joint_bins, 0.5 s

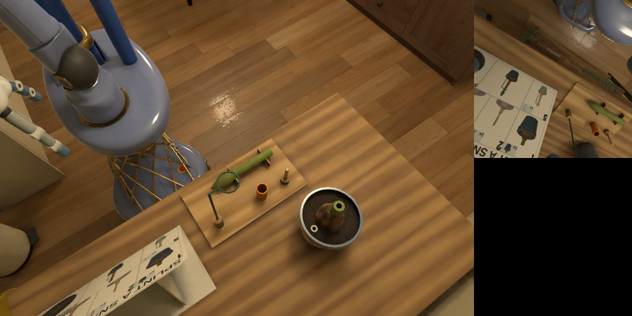R joints -34 -15 -44 94 -11 97 -100, 332 -120 391, 0 0 -100, 0 100 0, 142, tips 0 -82 147, 71 41 147, -71 41 147. Torso joints 497. Base. Camera 784 42 843, -38 21 -90, 58 81 -5

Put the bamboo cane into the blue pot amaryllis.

128 128 128 128 128 128 129 255 128 128 128 128 128 128 128 128 128 128 134 145 128
